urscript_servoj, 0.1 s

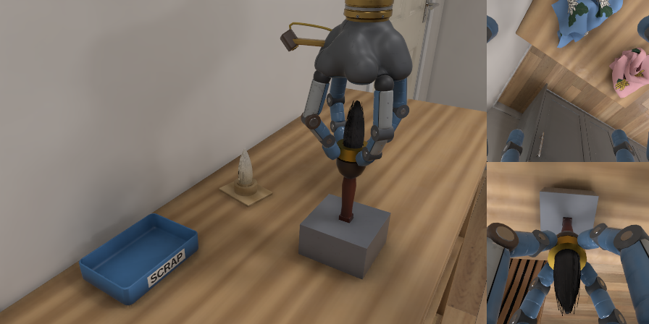R joints 49 99 -106 122 89 -71 -166, 569 -188 190, 0 0 -100, -54 -84 0, 41, tips 0 -31 179, 30 -1 179, 0 29 179, -30 0 179. L joints 69 87 -82 93 -93 98 -66, 675 516 296, 0 0 -100, 0 -100 0, 195, tips 0 110 179, 110 0 179, 0 -110 179, -110 0 179. Torso joints 429. Camera 297 336 461, 61 -64 -46, -73 -68 -2
servoj([0.8516, 1.7283, -1.8522, 2.1235, 1.5602, -1.2476, -2.8954]) # right
rq_move(202) # right
set_thumb([0.000, -0.031, 0.179]) # right
set_index([0.030, -0.001, 0.179]) # right
set_middle([0.000, 0.029, 0.179]) # right
set_ring([-0.030, 0.000, 0.179]) # right
servoj([1.2025, 1.5109, -1.4309, 1.6281, -1.6241, 1.7119, -1.1530]) # left
rq_move(0) # left
set_thumb([0.000, 0.110, 0.179]) # left
set_index([0.110, 0.000, 0.179]) # left
set_middle([0.000, -0.110, 0.179]) # left
set_ring([-0.110, 0.000, 0.179]) # left
set_torso([0.429])

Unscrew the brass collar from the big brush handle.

servoj([0.8512, 1.7323, -1.8567, 2.1286, 1.5525, -1.2379, -2.7488]) # right
rq_move(200) # right
set_thumb([0.000, -0.032, 0.178]) # right
set_index([0.030, -0.001, 0.178]) # right
set_middle([0.000, 0.030, 0.178]) # right
set_ring([-0.031, 0.000, 0.179]) # right
servoj([1.2030, 1.5094, -1.4321, 1.6287, -1.6254, 1.7107, -1.1531]) # left
set_torso([0.430])
